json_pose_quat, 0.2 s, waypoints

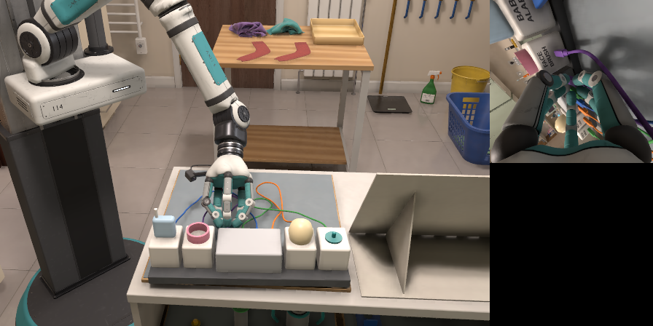R 687 80 920, 58 -55 -60, 52 82 -25, 19, tips 0 -18 147, 16 -5 146, 10 14 146, -10 14 146, -17 -6 147. Base. Camera 1299 -414 1560, -64 56 -53, 67 75 0
{"arm": {"position": [0.687, 0.080, 0.920], "rotation": [0.384, 0.196, 0.873, -0.228], "gripper": 0.019, "thumb": [0.000, -0.018, 0.147], "index": [0.016, -0.005, 0.146], "middle": [0.010, 0.014, 0.146], "ring": [-0.010, 0.014, 0.146], "little": [-0.017, -0.006, 0.147]}, "base": [0.000, 0.000, 0.000]}

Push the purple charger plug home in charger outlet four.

{"arm": {"position": [0.690, 0.078, 0.920], "ring": [-0.011, 0.015, 0.146], "little": [-0.018, -0.006, 0.147]}}
